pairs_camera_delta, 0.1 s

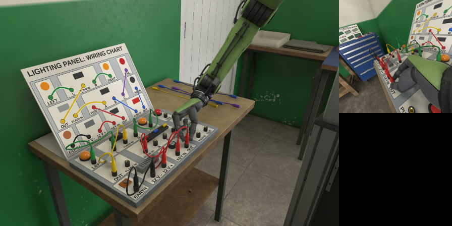R 55 77 836, 9 93 -36, -99 5 -12, 0, tips 16 37 125, 18 59 127, 6 45 63, -10 43 56. Camera 1332, 1 -88 -47

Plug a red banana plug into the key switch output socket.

position x=+1 y=+1 z=-1 grip=+3 thumb thumb_x=-1 thumb_y=-2 thumb_z=+0 index index_x=-2 index_y=+3 index_z=+0 middle middle_x=+0 middle_y=+0 middle_z=+0 ring ring_x=+0 ring_y=+0 ring_z=+0
